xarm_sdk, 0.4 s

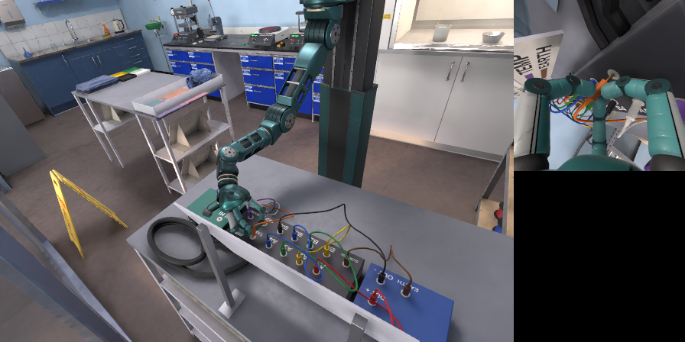R 670 217 902, 2 67 -74, -90 -31 -30, 10, tips 0 -15 137, 10 6 135, -12 7 136. Base. Camera 939 643 1503, -47 -64 -60, -74 66 -12
arm.set_servo_cartesian([670.5, 217.0, 902.3, -158.2, 36.7, -57.8])
arm.set_gripper_position(59)
arm.move_thumb(0.0, -14.5, 136.5)
arm.move_index(10.1, 5.8, 134.5)
arm.move_middle(-12.4, 7.1, 136.2)
base.move(0.0, 0.0, 0.0)

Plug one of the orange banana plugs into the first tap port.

arm.set_servo_cartesian([670.4, 211.5, 901.3, -160.2, 36.0, -58.5])
arm.set_gripper_position(44)
arm.move_thumb(0.0, -12.6, 135.5)
arm.move_index(10.1, 6.2, 134.7)
arm.move_middle(-11.3, 4.1, 134.3)
